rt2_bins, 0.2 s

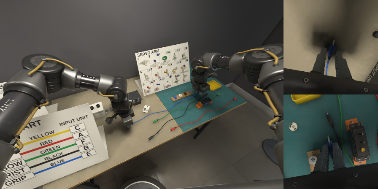R 639 -445 56, 13 -38 -91, -94 -34 1, 11. L 458 49 21, 2 -6 -100, 95 30 0, 20. Base. Camera 129 -6 628, 67 -5 -74, -7 -100 0

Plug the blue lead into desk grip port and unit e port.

0 128 128 128 128 128 128 255 128 128 123 128 128 128 208 128 128 128
